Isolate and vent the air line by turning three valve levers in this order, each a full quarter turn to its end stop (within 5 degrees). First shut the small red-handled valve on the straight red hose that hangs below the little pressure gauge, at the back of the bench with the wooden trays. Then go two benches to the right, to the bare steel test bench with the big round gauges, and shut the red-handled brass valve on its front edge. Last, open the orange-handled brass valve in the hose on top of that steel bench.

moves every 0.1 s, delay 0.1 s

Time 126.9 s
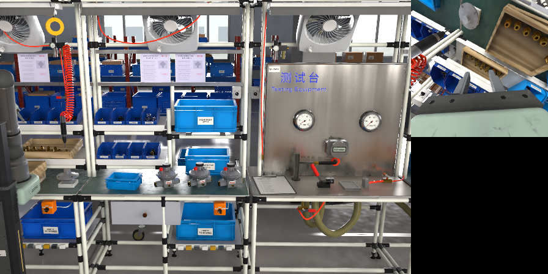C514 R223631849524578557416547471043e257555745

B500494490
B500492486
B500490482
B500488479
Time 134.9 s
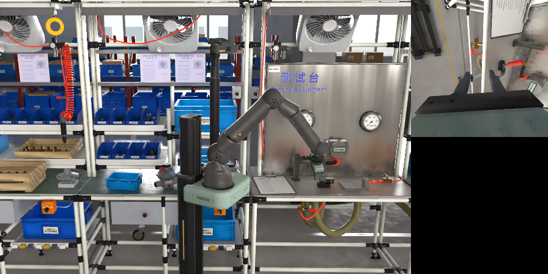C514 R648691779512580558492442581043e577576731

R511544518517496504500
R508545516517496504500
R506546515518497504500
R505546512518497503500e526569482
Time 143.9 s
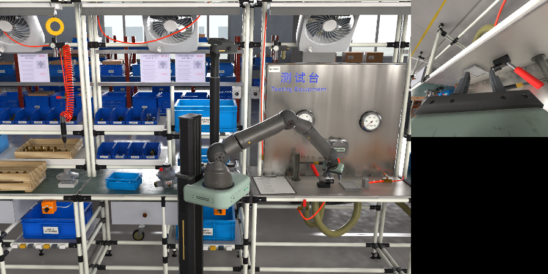C514 R688703814536578552420498559044e600606752

hold
hold
hold
hold
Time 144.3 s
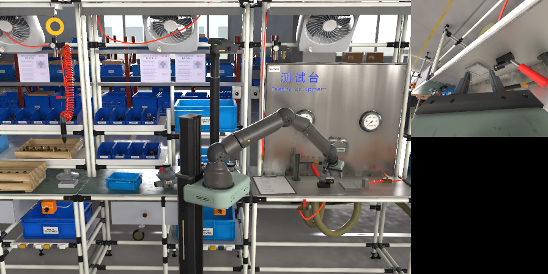C514 R689703814538579548421500562044e598604758

hold
R500501500
hold
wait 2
B502501501
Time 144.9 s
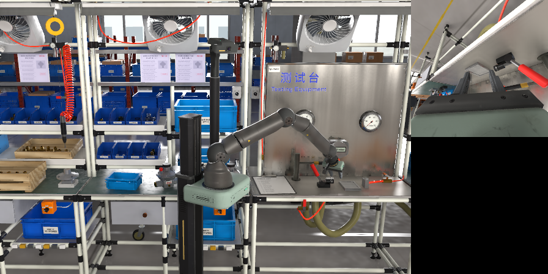C514 R689703814538579548421500562044e598604758

B507504503
B515508506
B522512509
B529516512
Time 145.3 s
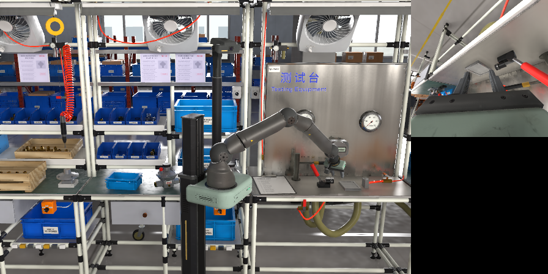C514 R693703816537579549420500561044e602604758

B535519514
B541522517
B547524519
B552526521
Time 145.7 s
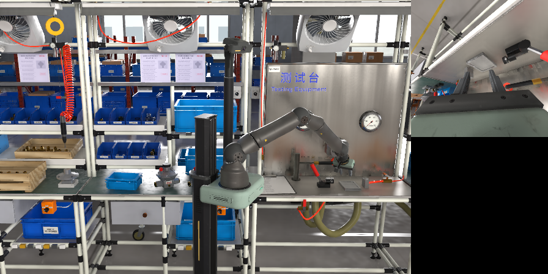C514 R708703824535579551418500557044e618604762

B556527522
B559527523
B562527524
B564526525
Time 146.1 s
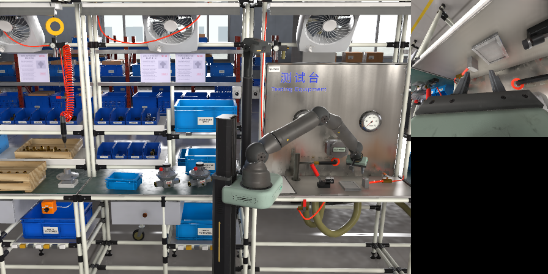C514 R730703835532579553414500551044e644604767

B565525525
B564524525
B563522524
B561520523
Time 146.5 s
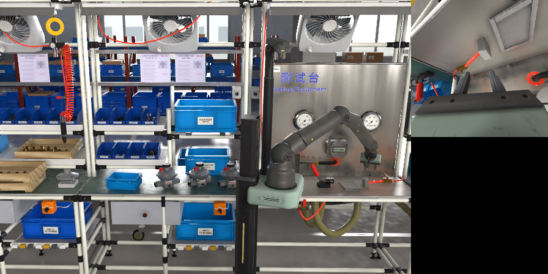C514 R754703848527579555410500544044e673604773

B558518522
B553515521
B548513518
B543511516
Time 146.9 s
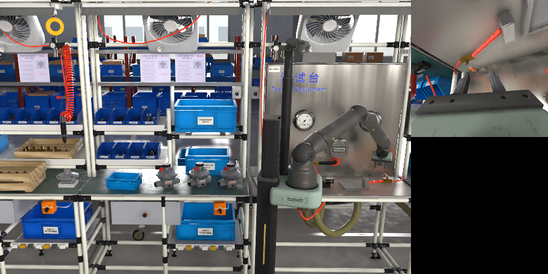C514 R772703858524579557408500538044e698604779

B536508513
B529506511
B521505508
R500500500 B514503505
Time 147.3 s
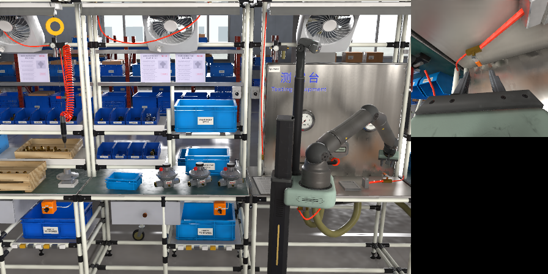C514 R783703863521579558406500534044e713604782

hold
hold
hold
hold
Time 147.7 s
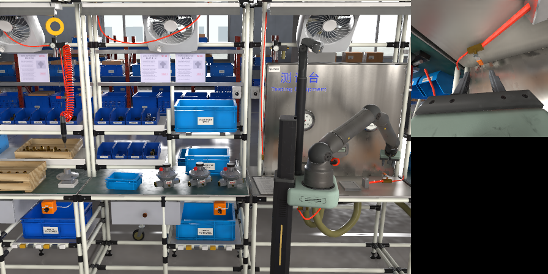C514 R785703864521579558406500534044e717604782

hold
hold
R504508510501493500500
R508517521502487500500
R510524525502485500500
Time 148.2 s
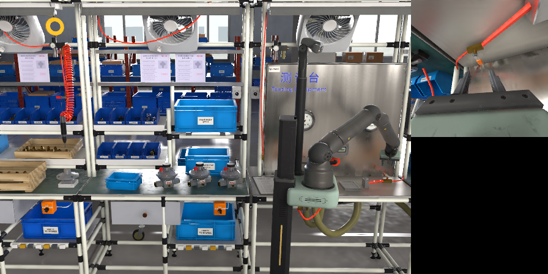C514 R786704866519578559405500530044e718607783

R509524525503486499500
R508527524503488499500
R506528522502491500500
R504525517501494500500
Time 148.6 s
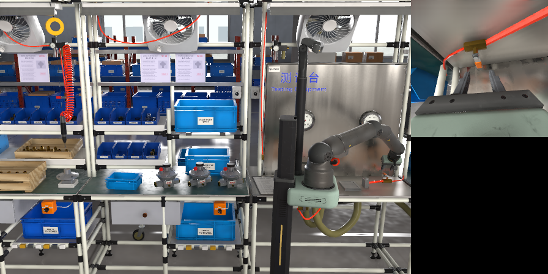C514 R790715876506576564400500509044e723629788

R503520513501497499500
R502514508501499499500
R500509506
R500504503
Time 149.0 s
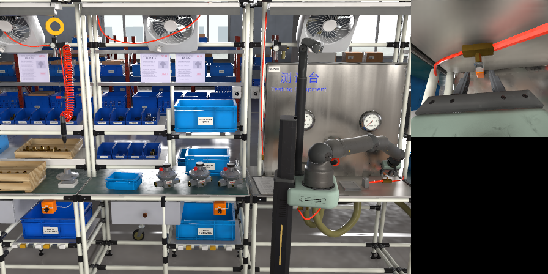C514 R791724882502576565400500503044e722648793

R500502501500500500500
hold
R500500500500500500460
R500499500500500500460
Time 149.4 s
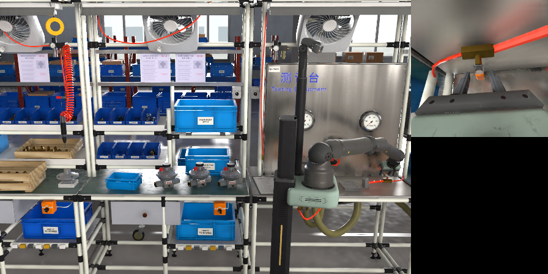C514 R791725883502576565400500503044e722650793

R500499500500500500467
hold
R504499499500504500500
R507499499500512500500
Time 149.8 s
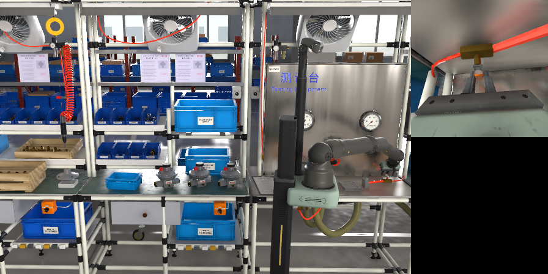C514 R790725883502576565400500503018e722649793

R510499498500517500500
R510500498500519500500
R510500497500520500500
R510500497500519499500
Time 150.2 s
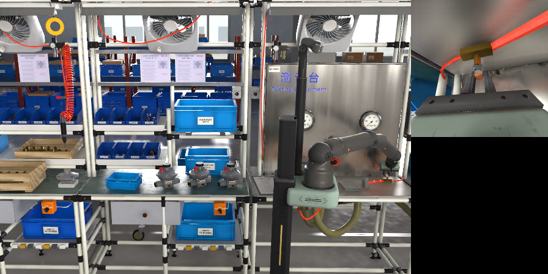C514 R793725883516575564403499525018e721641794

R509500496500519499500
R509500496500519499500
R509500495499519500500
R508500495499520500500
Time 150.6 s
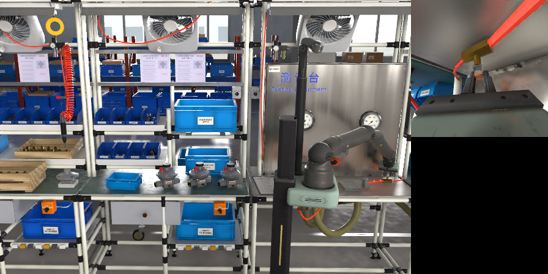C514 R797725881534575557414499552018e718635798

R508501494499520500500
R507501494499519500500
R507501493499519499500
R506501493499520499500
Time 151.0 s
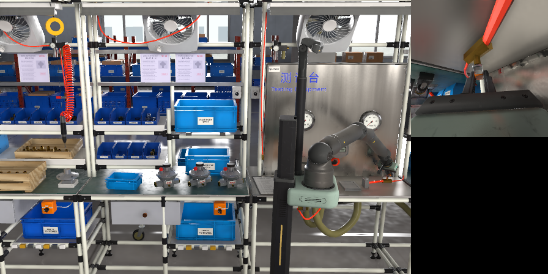C514 R800725879548576544433499574018e709633808

R506501492499520500500
R505501492499519500500
R505501492499519499500
R504501491499520499500
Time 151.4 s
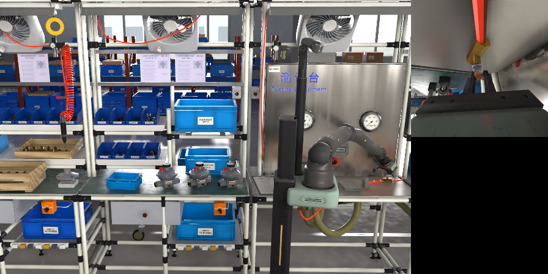C514 R802725876559576529457499590018e698639819

R503501491499520499500
R502501492499520499500
R502501492499518499500
R501501493500516500500
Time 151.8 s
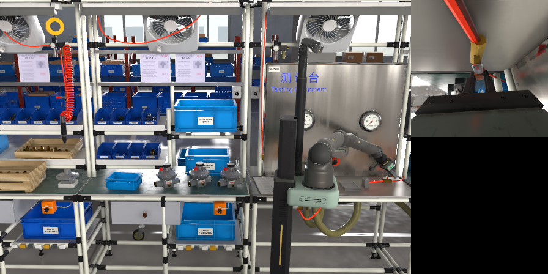C514 R803725872565576510485500599018e691650823

R501501494500513500500
R500501496500509500500
R500502498499506500500
hold
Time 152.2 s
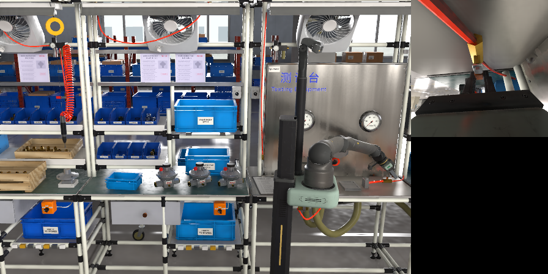C514 R803725870566576498503500600017e692656822

R500502499500503500500
hold
hold
R500500500500500500500
hold
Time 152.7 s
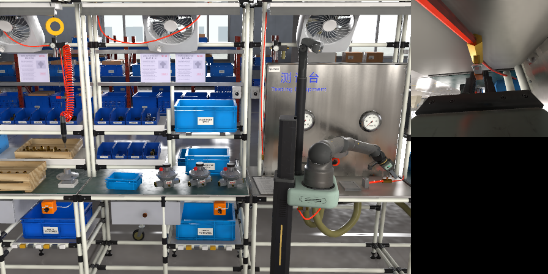C514 R803725870566575498503500600018e693657822

hold
hold
R500500500500500500500
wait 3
R500500500500500500526
hold
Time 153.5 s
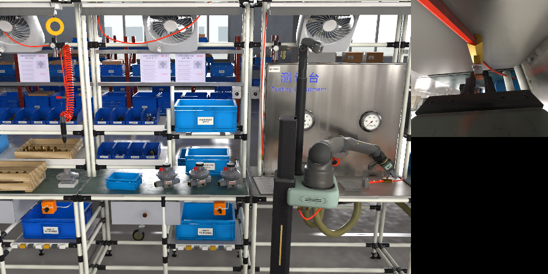C514 R803725870566575498503500600018e693656822

hold
hold
R498498500500501500500
R492488500500503500500
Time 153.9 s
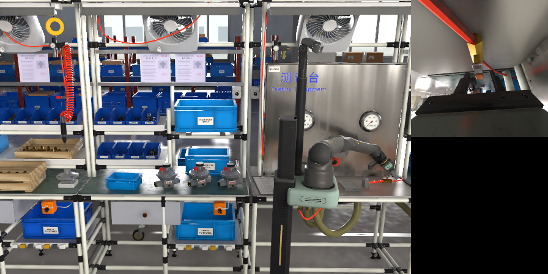C514 R803725870566575498503500600044e693656822

R487477500500502500540
R483469497500499500540
R481466493500496501540
R479466489500493501533
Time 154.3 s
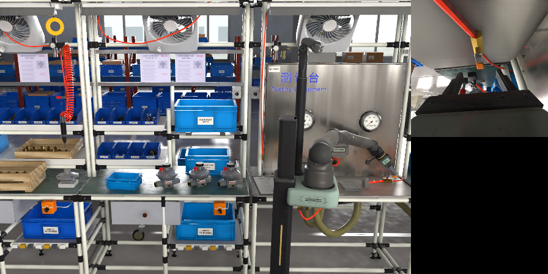C514 R798714869566575498503500600085e685647827

R479468485499491501500
R480471482499489501500
R481474480500487501500
R485480483500489501500
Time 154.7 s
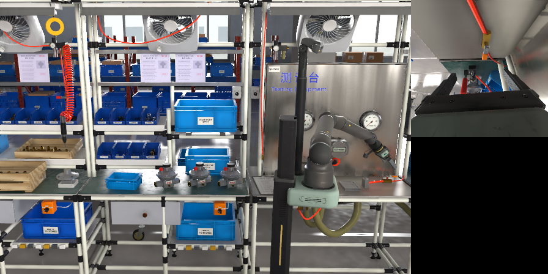C514 R788700862564576508488500599109e674622828

R490487488499492501500
R495494494
hold
R500501500500500500500
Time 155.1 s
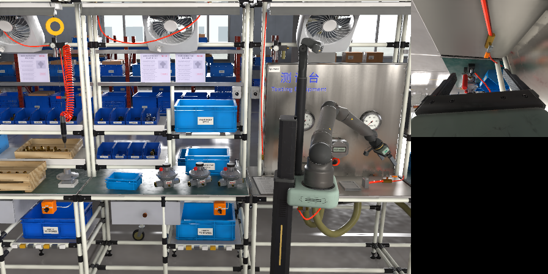C514 R784695857563577514478500597109e674606821

hold
hold
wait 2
R500499501
hold
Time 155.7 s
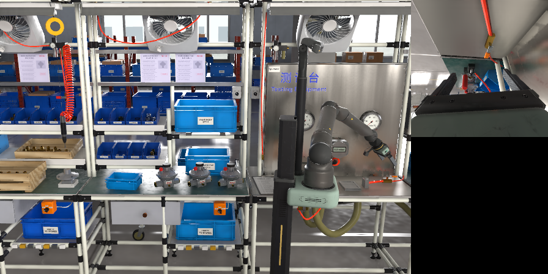C514 R785696858563577514478500597109e674606821

hold
hold
hold
hold
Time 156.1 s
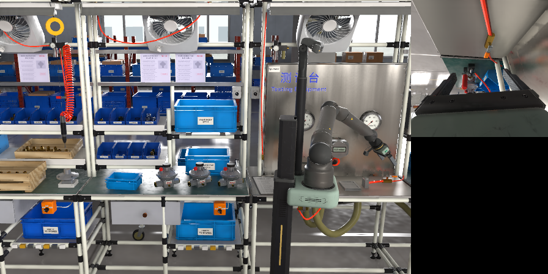C514 R785695858563577514478500597109e674606821

hold
hold
hold
hold
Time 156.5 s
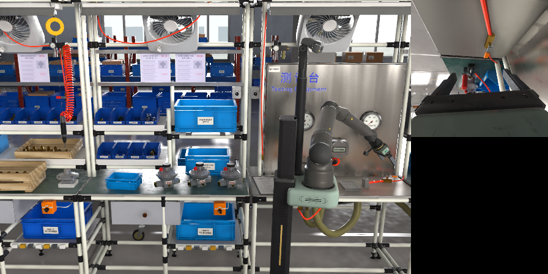C514 R785695858563577514478500597109e674606821

done
